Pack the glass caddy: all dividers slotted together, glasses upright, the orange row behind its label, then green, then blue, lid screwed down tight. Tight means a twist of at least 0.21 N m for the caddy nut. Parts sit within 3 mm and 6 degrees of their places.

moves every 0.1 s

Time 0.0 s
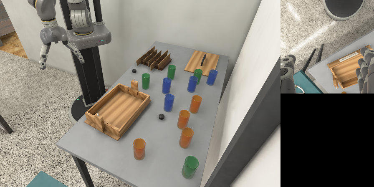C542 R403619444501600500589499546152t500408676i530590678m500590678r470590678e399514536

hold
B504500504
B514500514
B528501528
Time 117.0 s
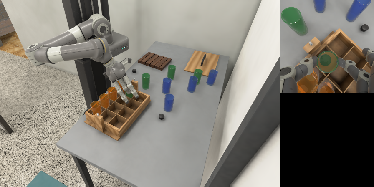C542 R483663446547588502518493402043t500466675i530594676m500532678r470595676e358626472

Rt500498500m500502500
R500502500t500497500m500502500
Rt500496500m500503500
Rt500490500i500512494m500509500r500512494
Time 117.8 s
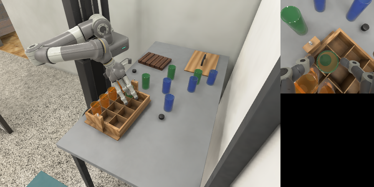C542 R483663446547588502518493402064t500455676i530616664m500543678r470617664e358626472

R502473500500500502500t500499500i500508493r500507494
R506466505499500506500r500504496
R510468512498500510500i500505496e522459467
R519476522497499512500i500503497e533457460
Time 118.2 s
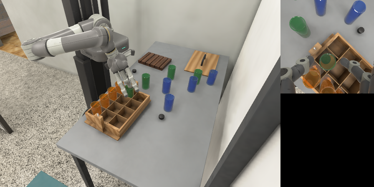C542 R485650448539592500518493402065t500455676i530620661m500543678r470624657e364612462

R526484531497499513500e545455456
R529494536497500513500i500505496r500501500e556458456
R530502539498500513500i500505496e565459460
R529509537498500513500e569450469
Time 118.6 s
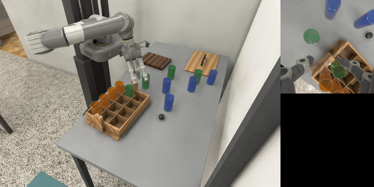C542 R496647464520598496520492402065t500455676i530622659m500543678r470625656e388593443

R528516535498500512500e572446480
R525518530498499511500e568451489
R518516522499499508500e553467496
R511510513499500504500
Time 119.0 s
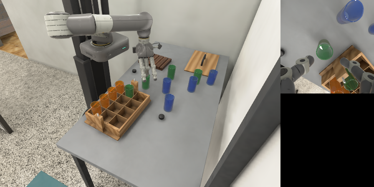C542 R506653475503600492521492403065t500455676i530624657m500543678r470625657e417572438

R504504505500500501500
hold
hold
hold
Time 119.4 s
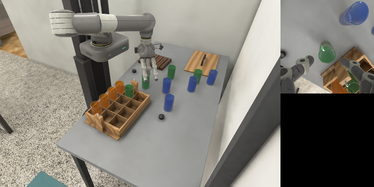C542 R508655478501600492521492403065t500455676i530624657m500543678r470625657e421571437

R500510499
R501519498
R501520499
R500517500t500504500m500496500
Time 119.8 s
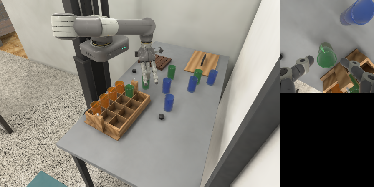C542 R508662477501600492521492403065t500455676i530624657m500543678r470625657e422574436

R500510501t500512500m500488500
R501504500t500512500
R501501500t500502500m500497500
R500501501t500510498i500498502m500486497r500497502
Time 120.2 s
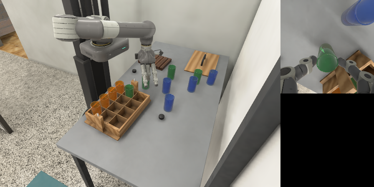C542 R508664477501600492522492403049t500463676i530624657m500535678r470625657e423575436

Rt500519495i500494505m500471491r500494505
R500501500t500525492i500492507m500463486r500493506
Ri500492506r500492506
Rt500525492i500492506m500463486r500492506
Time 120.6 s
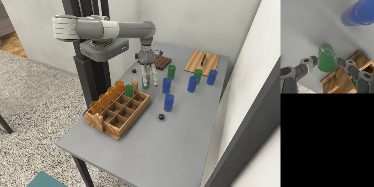C542 R508665477501600492522492403044t500465675i530617664m500533677r470617663e423575436

R500498499i500492506r500492506
R498486496i500492505r500492505
R496472492500499500500i500493505m500464486r500492505e484490506
R492460487r500492505e476486510
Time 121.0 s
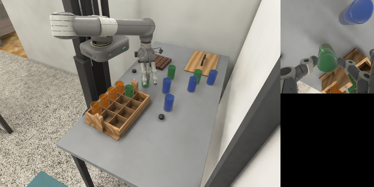C542 R507659476501600492522492403044t500465675i530607671m500533677r470607670e419573437

R489454483500498500500t500524493i500496502r500492505
R489452483i500501499m500464487
R490451483500498501500i500502499r500497501e476480517
R488451481500498501500t500523493i500498501r500499500
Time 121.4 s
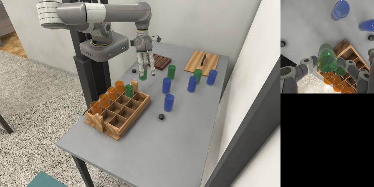C542 R503638468502600492525492403044t500465675i530607671m500533677r470599675e407564444

R485454477500498500500i500497501m500465487r500499500
R477467470500498500500i500499500r500497501
R471482463500498501500i500497501r500496501e467498519
R468494459500498501500i500495503r500497501e467504517
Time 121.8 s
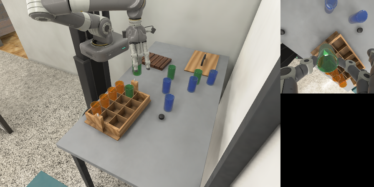C542 R495624458503600493528492404044t500465675i530604672m500533677r470597675e393560454

R466500458500498501500e469504518
R467503459i500496502e473504517
R470508461499498501500e478505514
R478522468
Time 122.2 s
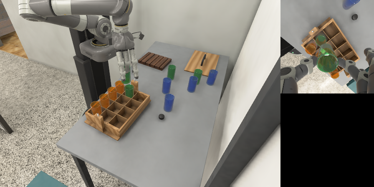C542 R480624440503600493530493405044t500465675i530598675m500533677r470595676e380562461

R487535478499498501500
R495544489499498500500i500498500e495521492
R500545498499498500500e497524489
R501536502
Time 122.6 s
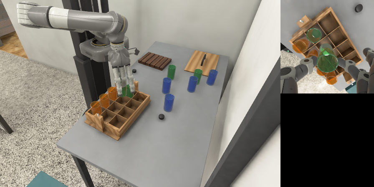C542 R475642432502600493534493406044t500465675i530595676m500533677r470595676e377571458

R501523502
R500511501
hold
hold
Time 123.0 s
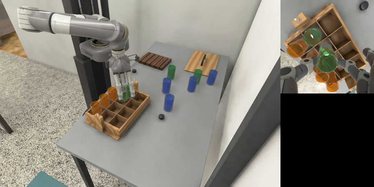C542 R475648432502600492534492406044t500465675i530595676m500533677r470595676e377573457

hold
R499513501
R498526501
R498528501e498516495
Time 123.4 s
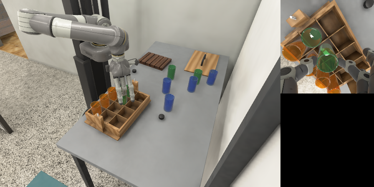C542 R475656432502600492534492406044t500465675i530595676m500533677r470595676e377576456

R499524501
R499519500
R500513499
R501506499
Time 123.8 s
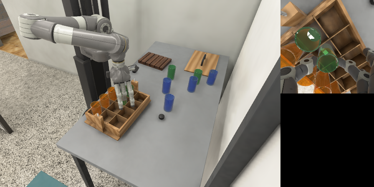C542 R475663432502600492534492406044t500465675i530595676m500533677r470595676e377580454

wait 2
Rt500512497m500482495
R501502500t500501500m500499500
Rt500498500m500501500
Rt500497500m500502500
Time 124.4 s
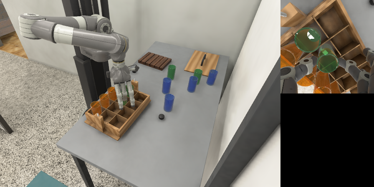C542 R475663432502600492534492406047t500464675i530595676m500535678r470595676e377581454

Rt500496500m500503500
Rt500492500i500508496m500507500r500509496
Rt500492500i500516491m500508500r500516491
R500500500i500517490m500506500r500517490
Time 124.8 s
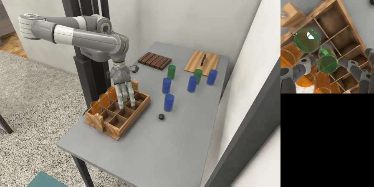C542 R475663432502600492534492406060t500458675i530602672m500541678r470603672e377581454

R500499500i500515491r500516489
R502488503i500511493r500513491
R506475506i500509493r500510493e503490501
R516469515i500507494r500507495e511488496
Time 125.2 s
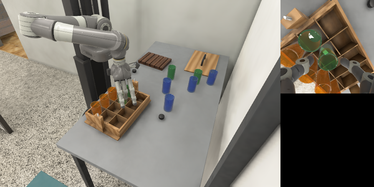C542 R476658433503600492534492406065t500455675i530619662m500543678r470621660e378578454

R526471524e521486490
R533476530i500503497r500501499e528487485
R535480532e533490482
R536486533r500502498e537493481
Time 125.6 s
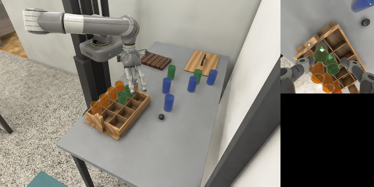C542 R489647445502600492534491406065t500455675i530624657m500543678r470623659e389573449

R537492534e540495481
R538497535e545499480
R538500535r500503497
R539501535
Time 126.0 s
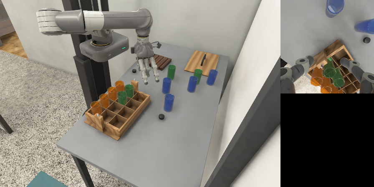C542 R506645461502600492534492406065t500455675i530624657m500543678r470623659e409571440

R540501534e553500487
R540501534e554503490
R539503535e555503494
R538503536e555502498
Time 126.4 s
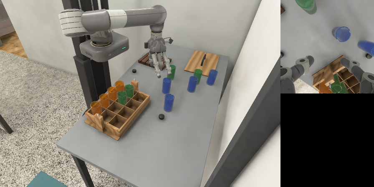C542 R523646476502600492534492406065t500455675i530624657m500543678r470622659e434570436

R537502537e554501502
R537504536e553503505
R536508534e551505508
R536512532e550508510
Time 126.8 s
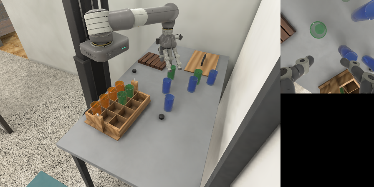C542 R540648492502600492534492406065t500455675i530624657m500543678r470622659e459571439

R535516530e547511511
R526517523
R515515514
R506508505
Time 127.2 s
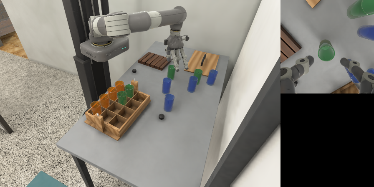C542 R551655502501600492534492406065t500455675i530624657m500543678r470622659e476575443

R502502501
hold
hold
R500510499
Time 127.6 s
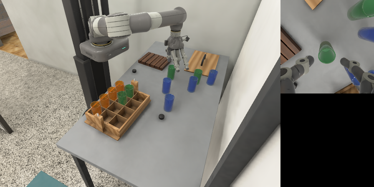C542 R552655503502600492534492406065t500455675i530624657m500543678r470622659e476575443

R501519499
R501520500
R501516500t500504500m500496500r500502498e503512497
R500510500t500512500m500488500
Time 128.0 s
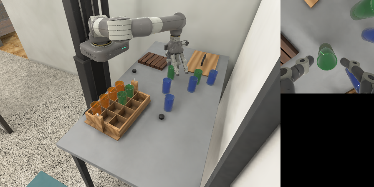C542 R552663502502600492534492406064t500455675i530624657m500543678r470622659e478580443

hold
R500501500t500501500m500499500
R500501500t500506499i500499501m500491498r500502498
Rt500515496i500497503m500476493r500499501
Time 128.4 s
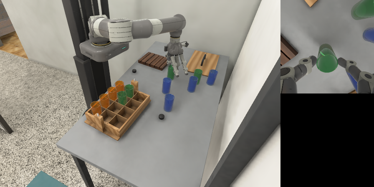C542 R552664502502600492534492406049t500463675i530624657m500535678r470621660e478581442

Rt500525493i500494505m500464487r500495504
Rt500524493i500492506m500465487r500493506
Rt500526492i500492506m500464486r500492506
R499498499t500525492i500492506r500493505
